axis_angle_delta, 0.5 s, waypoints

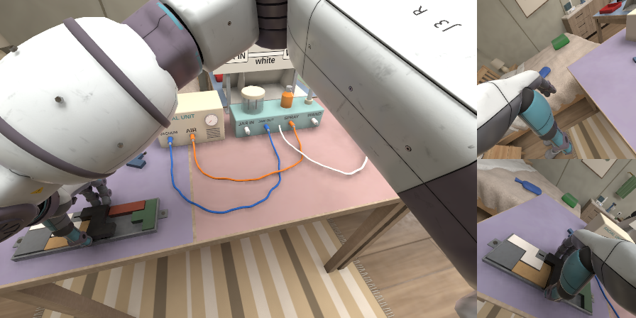R 566 234 840, 1 0 -100, 100 -7 1, 78, tips 22 8 153, 30 106 155, 6 107 155. L 721 570 983, 2 0 -100, -100 9 -2, 119, tips 21 14 152, 30 -128 154, 6 -130 155. Camera 257 -24 1235, 70 -21 -69, -29 -96 0

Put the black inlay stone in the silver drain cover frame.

right position: 0.1 0.1 0.0; gripper: 6.3; thumb: 0.1 1.9 -0.1; index: 0.0 -1.2 0.0; middle: 0.0 -0.6 -0.1
left position: 0.0 0.0 0.0; gripper: 11.9; thumb: 0.0 0.0 0.1; index: 0.0 -0.1 0.0; middle: 0.0 0.1 0.0
